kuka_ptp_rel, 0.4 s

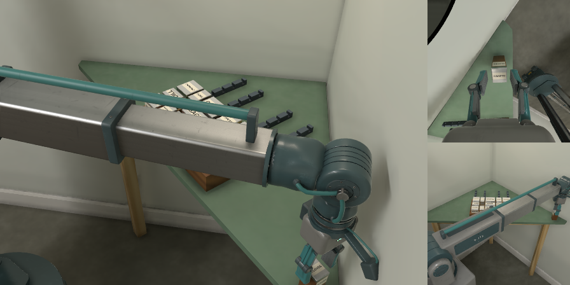R joints 8 90 199 200 0 -90 42, 900 -124 78, 0 0 -100, -76 -64 0, 46. Torso joints 630. Camera 782 -543 711, -11 74 -66, 99 14 0

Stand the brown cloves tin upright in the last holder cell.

GRIP(6.0)
